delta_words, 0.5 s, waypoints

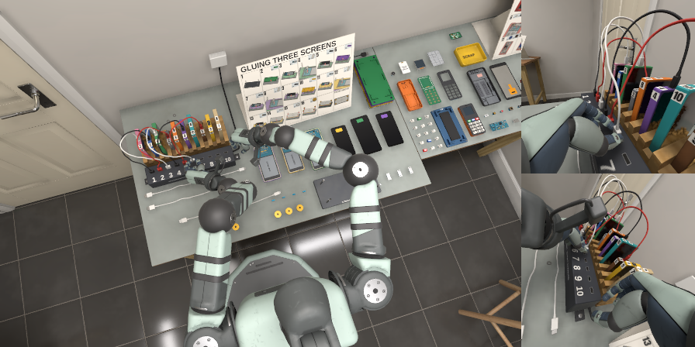R -50 1137 400, -9 99 -15, -85 0 52, 11, tips 13 23 105, 13 56 105, 6 36 63, -8 34 55. L -214 1171 360, -23 58 78, 96 0 28, 3, tips 14 -27 104, 13 -49 105, 5 -38 53, -8 -36 47. Base. Camera 1253, 2 96 26, 100 -2 0

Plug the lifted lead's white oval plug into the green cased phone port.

R left 1 down 1 away 1 tipaway 0 open 1t500500500i500500500m500500500r500500500 L down 9 away 1 tipnear 1 close 3t502466482i507531481m500500501r500500500 B500500500
